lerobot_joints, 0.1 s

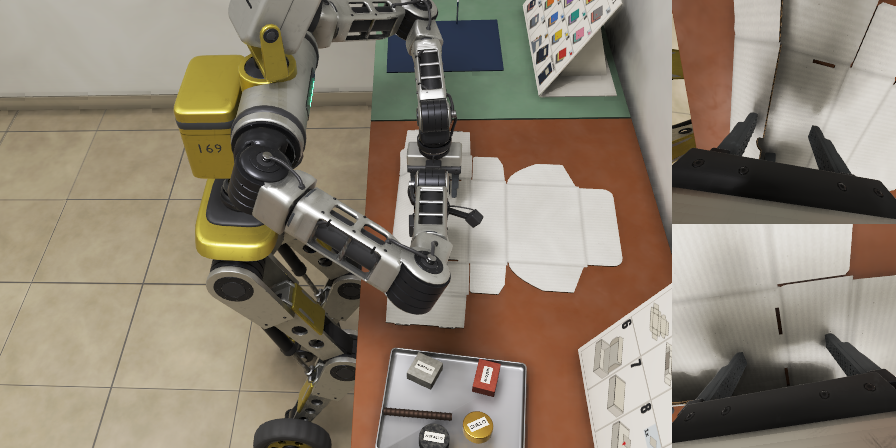R joints 69 28 -101 112 -116 78 -94, 331 -66 15, 1 0 -100, 4 -100 0, 110. L joints 71 33 -96 117 67 -83 -8, 340 85 55, 3 -1 -100, 100 -7 3, 72. Torso joints 386. Base. Camera 298 -1066 1221, -11 67 -74, 99 8 -7
{"right_j1.pos": 69.3, "right_j2.pos": 28.2, "right_j3.pos": -101.3, "right_j4.pos": 111.7, "right_j5.pos": -115.8, "right_j6.pos": 78.0, "right_j7.pos": -94.0, "right_grip.pos": 100, "left_j1.pos": 71.3, "left_j2.pos": 33.4, "left_j3.pos": -95.8, "left_j4.pos": 117.0, "left_j5.pos": 67.0, "left_j6.pos": -82.6, "left_j7.pos": -8.0, "left_grip.pos": 66, "t1.pos": 386.2, "forward.pos": 0.0, "left.pos": 0.0, "turn_left.pos": 0.0}

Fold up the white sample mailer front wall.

{"right_j1.pos": 68.5, "right_j2.pos": 28.1, "right_j3.pos": -102.0, "right_j4.pos": 110.9, "right_j5.pos": -116.3, "right_j6.pos": 77.1, "right_j7.pos": -94.7, "right_grip.pos": 100, "left_j1.pos": 70.9, "left_j2.pos": 33.2, "left_j3.pos": -96.2, "left_j4.pos": 116.2, "left_j5.pos": 65.5, "left_j6.pos": -81.9, "left_j7.pos": -8.0, "left_grip.pos": 64, "t1.pos": 384.8, "forward.pos": 0.1, "left.pos": -0.1, "turn_left.pos": 0.0}
